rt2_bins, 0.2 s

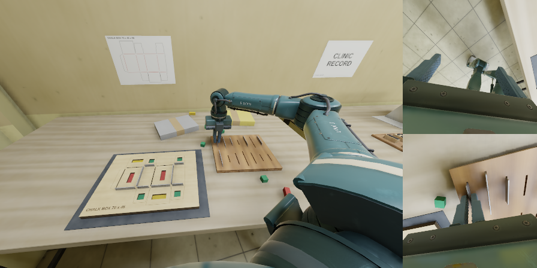R 487 -402 34, 0 0 -100, -52 -85 0, 8. L 360 369 127, 0 0 -100, 30 -95 0, 110. Base. Head -34 35. Camera 102 -50 424, 68 -46 -57, -56 -83 0

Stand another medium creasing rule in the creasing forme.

0 128 128 128 128 128 128 255 128 128 128 128 128 128 0 128 128 128 128 128
